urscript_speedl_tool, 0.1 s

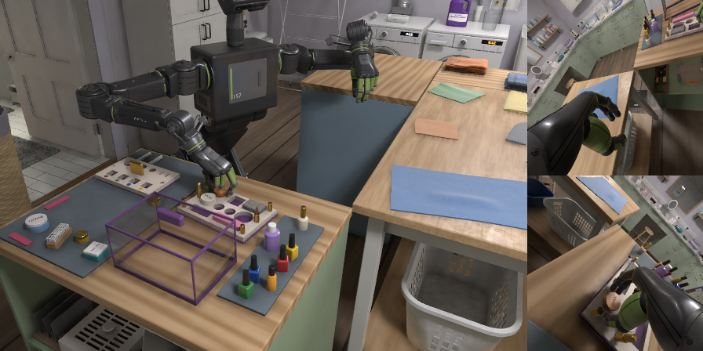R -123 662 1064, 0 100 0, 94 0 -35, 43, tips 15 18 124, 24 76 125, 6 76 126, -10 41 61, -22 39 56. L 326 494 1399, 0 100 -1, -18 1 98, 32, tips 15 -23 124, 24 -70 125, 7 -70 125, -10 -41 66, -21 -39 60. Base. Camera 698, 0 50 87, 100 -1 0

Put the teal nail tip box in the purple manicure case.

speedl(in_tool([0.001, -0.001, -0.057, 0.00, 0.00, 0.00]), a=5) # right
rq_move(140) # right
set_thumb([0.000, 0.000, 0.000]) # right
set_index([0.000, 0.000, 0.000]) # right
set_middle([0.000, 0.000, 0.000]) # right
set_ring([0.000, 0.000, 0.000]) # right
set_little([0.000, 0.000, 0.000]) # right
speedl(in_tool([0.000, 0.000, 0.000, 0.00, 0.00, 0.00]), a=5) # left
rq_move(169) # left
set_thumb([0.000, 0.000, 0.000]) # left
set_index([0.000, 0.000, 0.000]) # left
set_middle([0.000, 0.000, 0.000]) # left
set_ring([0.000, 0.000, 0.000]) # left
set_little([0.000, 0.000, 0.000]) # left
set_base([0.000, 0.000, 0.00])
